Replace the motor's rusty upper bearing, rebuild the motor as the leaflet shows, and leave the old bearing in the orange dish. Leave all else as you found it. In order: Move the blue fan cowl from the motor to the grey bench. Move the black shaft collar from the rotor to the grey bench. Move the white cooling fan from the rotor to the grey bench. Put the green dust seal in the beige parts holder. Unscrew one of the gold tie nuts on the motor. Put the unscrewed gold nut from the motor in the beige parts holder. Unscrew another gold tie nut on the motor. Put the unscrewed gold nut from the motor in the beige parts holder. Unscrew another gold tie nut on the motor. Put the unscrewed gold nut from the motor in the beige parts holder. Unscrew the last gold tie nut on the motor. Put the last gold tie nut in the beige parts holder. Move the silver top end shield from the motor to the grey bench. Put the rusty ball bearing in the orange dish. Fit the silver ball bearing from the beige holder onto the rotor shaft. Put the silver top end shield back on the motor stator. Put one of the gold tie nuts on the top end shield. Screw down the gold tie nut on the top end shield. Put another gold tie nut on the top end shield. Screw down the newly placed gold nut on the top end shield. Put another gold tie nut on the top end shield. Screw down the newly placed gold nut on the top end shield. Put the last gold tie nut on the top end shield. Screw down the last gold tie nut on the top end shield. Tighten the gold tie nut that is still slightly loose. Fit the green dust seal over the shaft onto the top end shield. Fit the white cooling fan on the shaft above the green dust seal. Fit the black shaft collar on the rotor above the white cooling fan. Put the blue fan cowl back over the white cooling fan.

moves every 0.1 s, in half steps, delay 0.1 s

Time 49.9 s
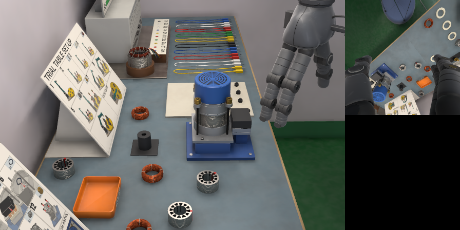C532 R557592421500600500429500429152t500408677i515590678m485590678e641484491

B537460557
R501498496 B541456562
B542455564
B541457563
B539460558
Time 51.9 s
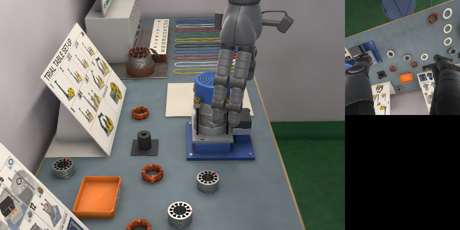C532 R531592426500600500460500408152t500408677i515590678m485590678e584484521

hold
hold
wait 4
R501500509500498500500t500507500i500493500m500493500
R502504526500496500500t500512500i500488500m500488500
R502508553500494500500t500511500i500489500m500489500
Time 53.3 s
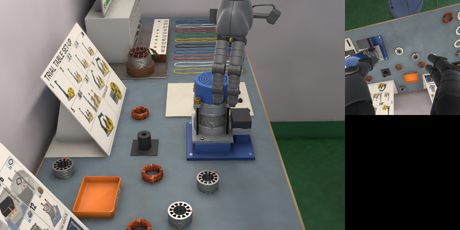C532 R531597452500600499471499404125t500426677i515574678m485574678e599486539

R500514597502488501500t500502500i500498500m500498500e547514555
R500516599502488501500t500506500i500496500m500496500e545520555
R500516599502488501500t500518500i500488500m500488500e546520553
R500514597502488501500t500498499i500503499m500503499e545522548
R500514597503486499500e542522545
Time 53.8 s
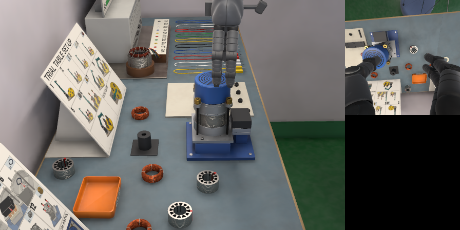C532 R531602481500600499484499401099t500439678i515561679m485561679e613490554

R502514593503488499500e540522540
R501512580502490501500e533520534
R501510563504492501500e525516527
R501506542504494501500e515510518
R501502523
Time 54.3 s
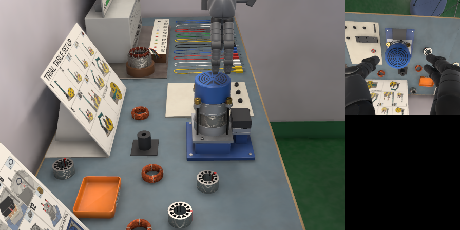C532 R532606504500600499494499400119t500429677i515570678m485570678e621495562

hold
R503498499
hold
R501498498
hold
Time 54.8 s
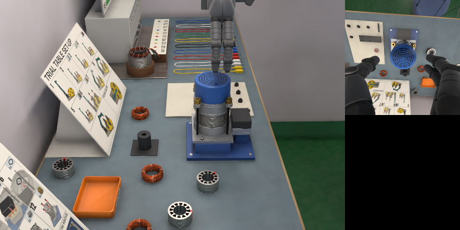C532 R532606506500600500495500400119t500429677i515570678m485570678e622495562

hold
R502496494
R502494494
hold
R501496496
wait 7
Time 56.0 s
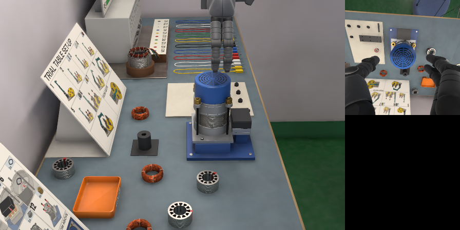C532 R532606506500600500495500400119t500429677i515570678m485570678e622495562

R490504497
R482514496
R480532496
R482548496498500499500
R490558497e478532510
R499562497e482530511
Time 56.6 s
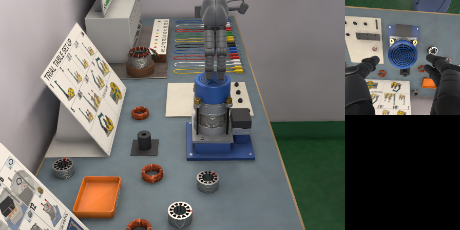C532 R527615505501600499495499400119t500429677i515570678m485570678e615500563

R504554495
R504544495
R503530497
R501520498
R501508498
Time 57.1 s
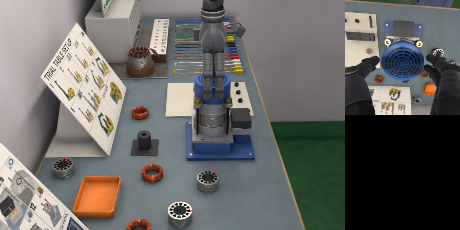C532 R527628505501600499495499400119t500429677i515570678m485570678e611506565

hold
hold
Rt500506500i500496500m500496500
Ri500495500m500495500
Ri500495500m500495500
Ri500495500m500495500
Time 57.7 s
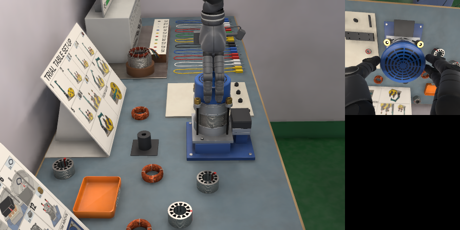C532 R527629505500600499495499400110t500434677i515566678m485566678e611506565

Ri500495500m500495500
Rt500501500i500495500m500495500
Rt500503500i500495500m500495500
Rt500504500i500495500m500495500
Rt500504500i500495500m500495500
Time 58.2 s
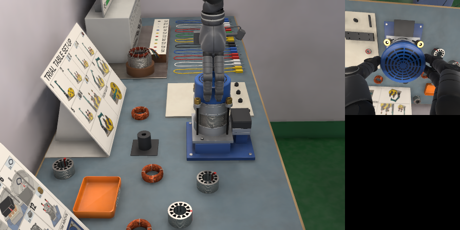C532 R527629505500600499495499400101t500436677i515560678m485559678e611506565

Rt500504500i500499500m500499500
Rt500503500
Rt500504500
Rt500508500i500492500m500492500
Rt500517500i500484500m500484500
R501496496t500525498i500477499m500477499
R501490496
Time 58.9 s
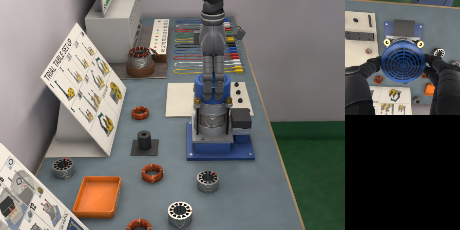C532 R527629505500600499495499400093t500441677i515557678m485557678e611506565

R501482498t500527497i500477498m500478498
R503470499i500478498
R503464497e512482495
R501450496
R501438492
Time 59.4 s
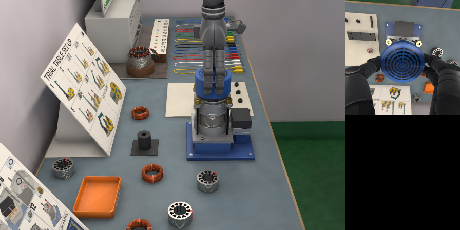C532 R527622506500600499495499400092t500441677i515556678m485556678e614502564

R507440471500496500500
R517448447502490501500
R528468419503484499500e488472471
R534490400501480498500e474478469
R536508394498478499500e466488468
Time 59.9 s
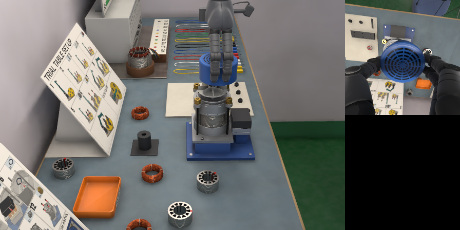C532 R531610492500600500504500400092t500441677i515556678m485556678e612494556

R534522400498478499500
R528556419498478499500
R521588442498478499500
R517602453498478499500e435552494
R517602455498480499500e434552489
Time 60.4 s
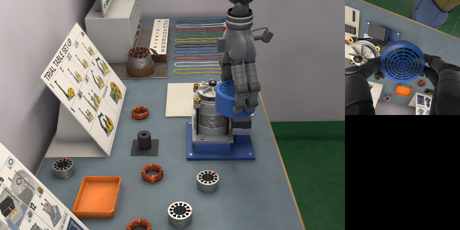C532 R539626470500600501525501403092t500441677i515556678m485556678e596499550

R517602455498480499500e432556489
R519600454497480501500e432560484
R515592459499482502500e437560486
R513582466499484502500e445560487
R509572478497490501500e460554493
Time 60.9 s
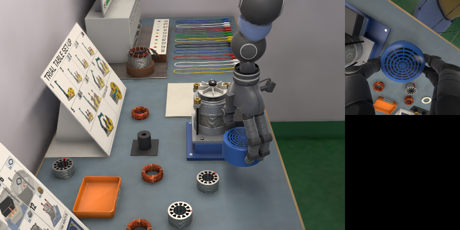C532 R542653459501600501542500409092t500441677i515556678m485556678e577514543

R506562489
R503546497500498500500
R503534497
R501522496
R501514496
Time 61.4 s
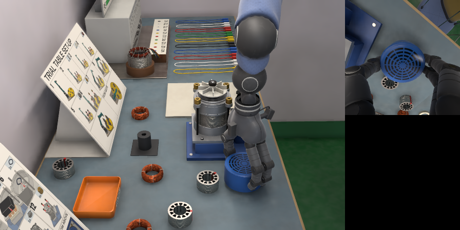C532 R543668457501600500546500411092t500441677i515556678m485556678e570523542

R501504498
hold
R501498498
hold
hold
R501500498
hold
R501502498
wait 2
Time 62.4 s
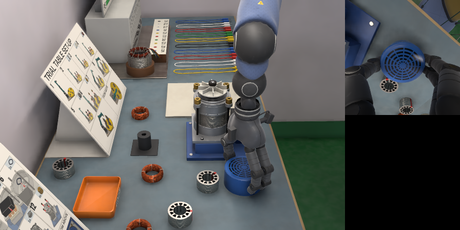C532 R543670457501600500546500411094t500440677i515557678m485557678e570524543

Rt500513500i500489500m500489500
Rt500499500i500499500m500499500
Rt500499500i500501500m500501500
Rt500498500i500502500m500502500
Rt500497500i500503500m500503500
Rt500492500i500508500m500508500
R503498497t500489500i500512500m500513500
Rt500492500i500509500m500510500
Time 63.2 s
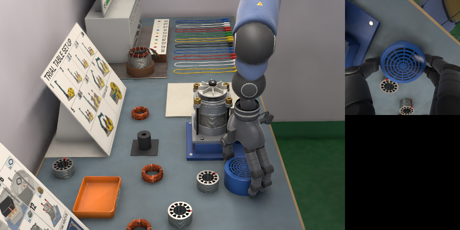C532 R543670457501600500546500411111t500432677i515566678m485565678e570525543

hold
hold
hold
hold
R501492498
R501484498
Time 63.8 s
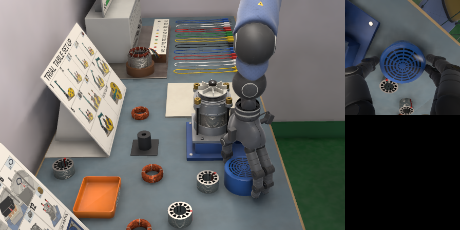C532 R543670457501600500546500411119t500428677i515570678m485570678e570525543

R501470498
R501454498e522466505
R501446496e526460504
R501448496e525466506
R501460498
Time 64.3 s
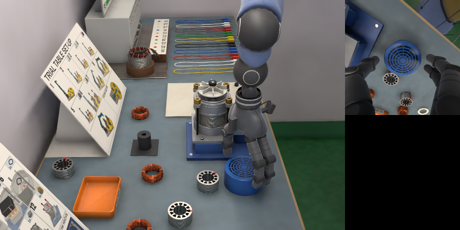C532 R543660457500600500546500411119t500428677i515570678m485570678e575516543

R498472499
R501486498500500500500
hold
R501496496
hold
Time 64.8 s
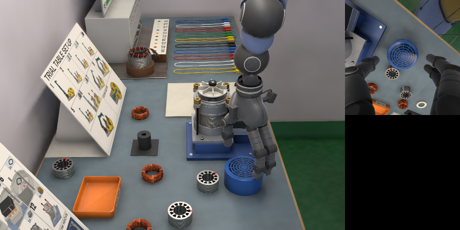C532 R543655457500600500546500411119t500428677i515570678m485570678e577513543

hold
R499486504500504500500t500509500i500492500m500492500
R496472511500506500500t500513500i500488500m500488500
R494458517500508500500i500488500m500488500
R493448521500512500500i500488500m500488500e539470517
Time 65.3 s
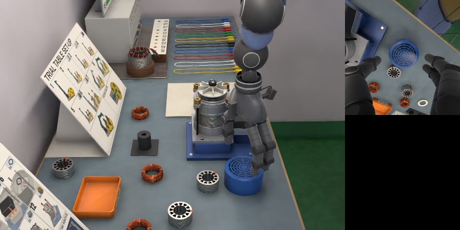C532 R542651459500600499543499410101t500438677i515561678m485562678e582511546

R493444523502512501500t500503500i500488500m500488500
R491444522502512501500t500504500i500488498m500488498
R490444524501512498500t500507500i500488492m500488492
R490444524501512498500t500508500i500488486m500488486
R490444524500512500500t500509498i500488485m500488485e542474513
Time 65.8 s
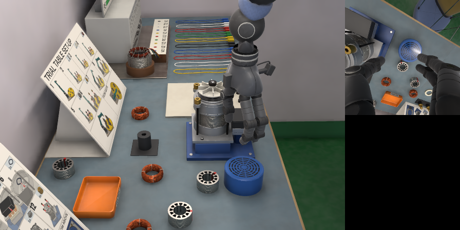C532 R540635466500600499532499405074t500446677i515542673m485542673e593502550

R493444523502512501500t500511490i500489490m500489490
R493444523502512501500t500512485i500490495m500490495
R490444524501512498500t500512485i500491499m500491499
R488448530501514498500t500510491i500495500
R489454534502514501500t500507496i500497500m500496500
